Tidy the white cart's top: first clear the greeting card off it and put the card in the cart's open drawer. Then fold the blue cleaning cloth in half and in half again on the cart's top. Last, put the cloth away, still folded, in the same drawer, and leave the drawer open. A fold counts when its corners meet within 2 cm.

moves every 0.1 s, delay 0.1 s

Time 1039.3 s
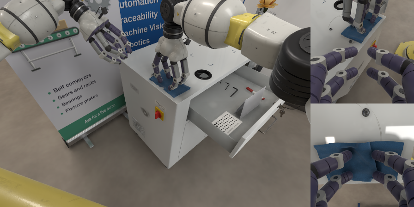C546 R518631419500600500562500421045t530464734i529535734m471539733r471463734e575545316 L459604438567571480471500404022t530524734i529476735m471476735r471524735e348573354

Rt500512496i500483494m500480495r500519494
Rt500507498i500490497m500488497r500511497
Rt500502501i500499501m500498501r500501501
Rt500498502i500505503m500505503r500495503
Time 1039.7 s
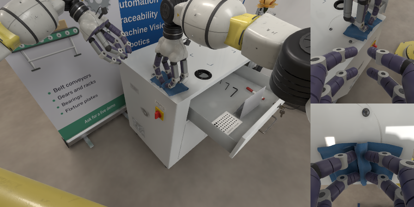C546 R518631419500600500562500421016t530476731i529518729m471519729r471482729e576545316 L459604438567571480471500404022t530524734i529476735m471476735r471524735e348573354

Rt500498502i500505503m500505503r500495503
Ri500504502m500504502r500496502
Rt500498501i500503502m500504502r500497502
Rt500499501
Rt500499501i500502501m500504502
hold
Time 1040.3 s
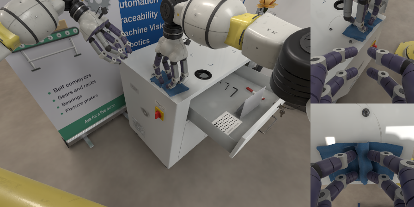C546 R518631419500600500562500421025t530473734i529525734m471524733r471475734e576545316 L459604438567571480471500404022t530524734i529476735m471476735r471524735e348573354

R499502501t500497501i500503501m500505502r500497501
R498501502t500489501i500512501m500513502r500488501
Rt500480501i500521501m500522502r500479501
Rt500480500i500522500m500522501r500478500
Rt500486500i500516500m500519501
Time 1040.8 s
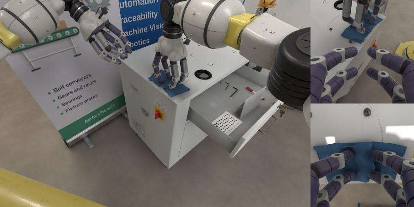C546 R518630420500600500562500421048t530462735i529536735m471534734r471464735e574545316 L459604438567571480471500404022t530524734i529476735m471476735r471524735e348573354

Ri500509500m500515500r500492500
Rt500499500i500503500m500511500r500498500
Ri500499500m500508500
Ri500499500
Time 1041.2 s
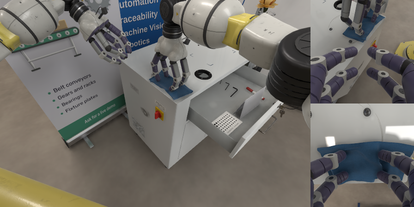C546 R518631420500600500562500421077t530449735i529551735m471553734r471450734e574545316 L459604438567571480471500404022t530524734i529476735m471476735r471524735e348573354

Rt500503499i500497499m500499500r500503499
Rt500505499i500493499m500492500r500507499
Rt500506499i500492499m500490500r500508499
hold
